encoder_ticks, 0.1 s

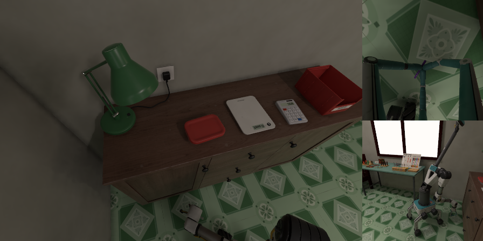R joints 23 -12 3 77 -12 -67 107, 466 -188 50, 0 0 -100, -29 -96 0, 2, tips 0 -8 166, 5 4 168, -6 4 168. Torso joints 8. Base. Head -63 54. Camera 502 -68 1441, 26 -52 -82, -89 -45 0
2315,1916,2080,2929,1911,1287,3261,2,0,-8,166,5,4,168,-6,4,168,8,0,0,2048,1331,2667

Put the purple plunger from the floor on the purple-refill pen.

2257,1915,2030,3050,1907,1214,3285,0,0,-5,165,1,1,165,-2,1,164,8,0,0,2048,1331,2667
